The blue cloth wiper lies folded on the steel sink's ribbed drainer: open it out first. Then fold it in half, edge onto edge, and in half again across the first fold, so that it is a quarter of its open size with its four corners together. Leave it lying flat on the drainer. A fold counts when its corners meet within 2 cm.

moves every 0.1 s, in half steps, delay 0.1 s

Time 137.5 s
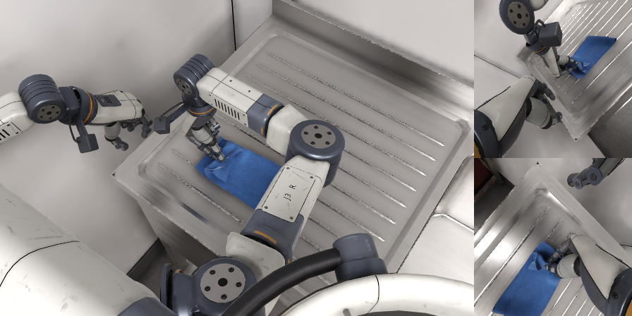C559 R479700370550579464436561546000t515540625i518554626m507545562r490543556l478542551e521641334 L439681370500600500420500440017t515476624i515431625m507456575r490460566l479461559e362637320

R533426477510500510500
R546422468510500515500e573462454
R559424462509500516500
R565430460507500514500
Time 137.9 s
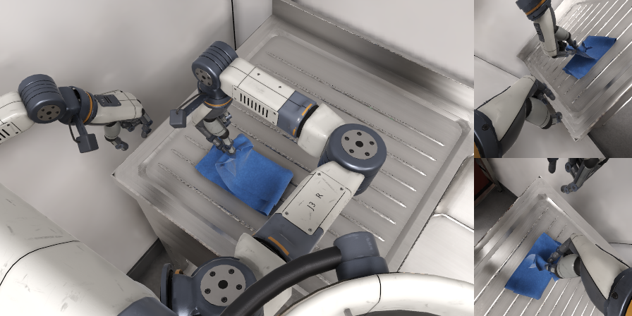C559 R487684364542586470431552550000t515540625i518554626m507545562r490543556l478542551e533635327 L439681370500600500420500440017t515476624i515431625m507456575r490460566l479461559e362636320

R559446462506500508500
R543468470501500502500
R502512496494500495500
R468552520490500490500
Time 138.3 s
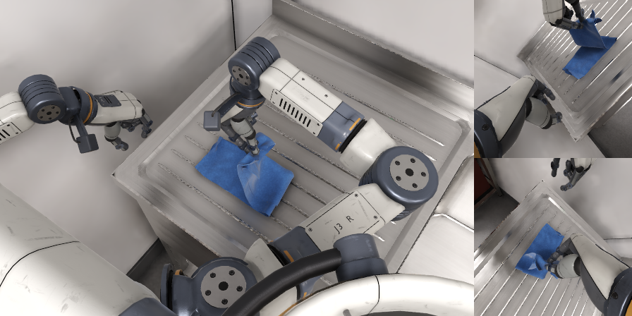C559 R497675357538589474428546552000t515540625i518554626m507545562r490543556l478542551e545630315 L439681370500600500420500440017t515476624i515431625m507456575r490460566l479461559e362636320

R450574530488500486500
R450580530490500485500
R460574523493500486500
R466570518495500489500
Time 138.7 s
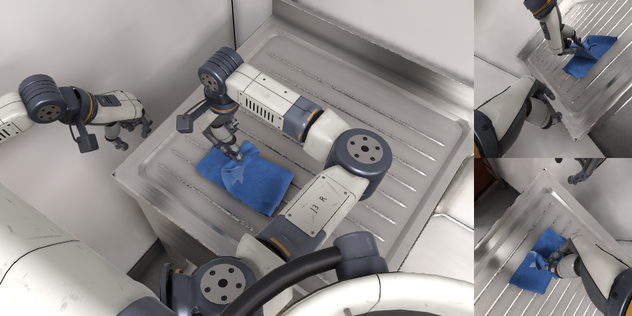C559 R488690363547582466434558548000t515540625i518554626m507545562r490543556l478542551e535636326 L439681370499600500420500440017t515476624i515431625m507456575r490460566l479461559e362636320

R479554512497500495500
R490536507
R495518503
hold
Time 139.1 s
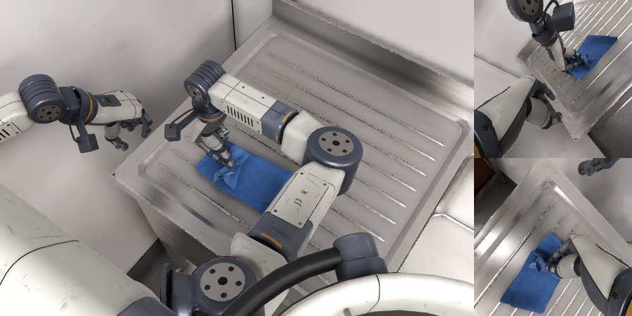C559 R484700365550579464436561546000t515540625i518554626m507545562r490543556l478542551e526642330 L439681370500600500420500440017t515476624i515431625m507456575r490460566l479461559e362636320

hold
hold
R511470495502500503500
R523440487506500508500e543466478
R536422478510500515500
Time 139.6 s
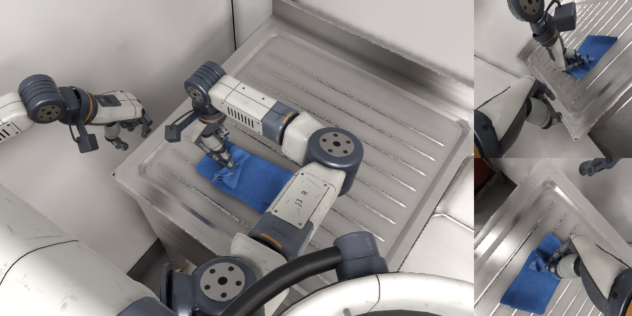C559 R484698365549580465435560546000t515540625i518554626m507545562r490543556l478542551e528641330 L439681370500600500420500440017t515476624i515431625m507456575r490460566l479461559e362636320

R549416469512500518500
R560418461514500520500
R567426456515500521500
R575442451515500521500
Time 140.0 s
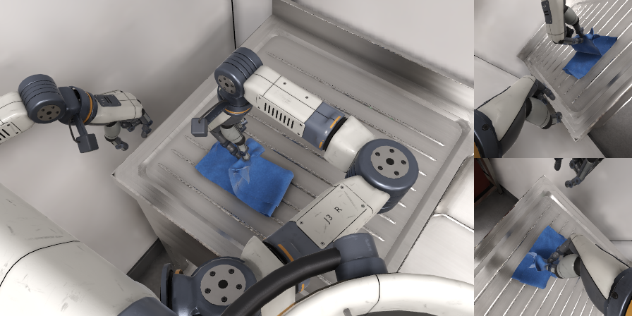C559 R494681359538588473428547552000t515540625i518554626m507545562r490543556l478542551e543632317 L439681370500600500420500440017t515476624i515431625m507456575r490460566l479461559e362637320

R585458446515500521500
R585478444514500520500
R579496445512500518500
R558508460508500512500
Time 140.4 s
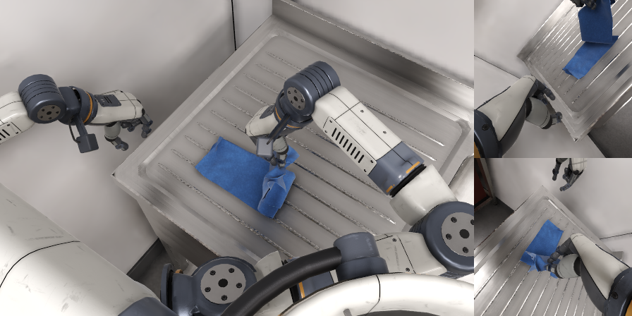C559 R511672348523596484422528556000t515540625i518554626m507545562r490543556l478542551e556625289 L439681370500600500420500440017t515476624i515431625m507456575r490460566l479461559e362637320

R530510480
R484494511495500496500
R446480538490500490500
R423490553486500483500
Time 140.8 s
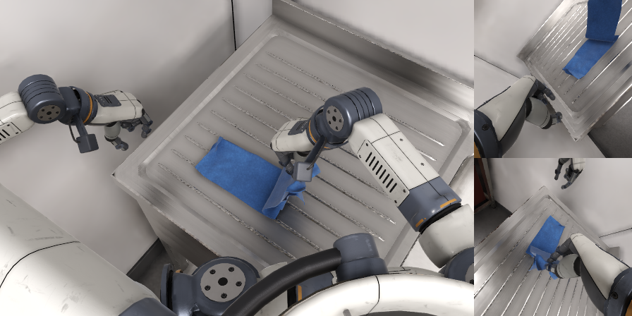C559 R515672344520597486421524556000t515540625i518554626m507545562r490543556l478542551e557623286 L439681370500600500420500440017t515476624i515431625m507456575r490460566l479461559e362637320

R415512556485502479500
R415536554484502477500e442536637
R424554548484500477500
R432566542485500479500
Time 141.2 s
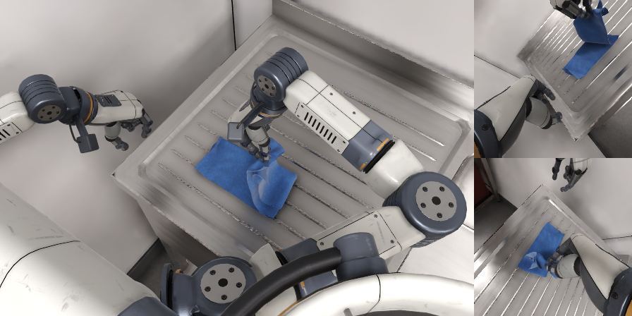C559 R498676356535590474427543553000t515540625i518554626m507545562r490543556l478542551e545632315 L439681370499600500420500440017t515476624i515431625m507456575r490460566l479461559e362637320

R438576538488500482500
R447582532489498484500
R460580523491498484500
R474568515495500489500
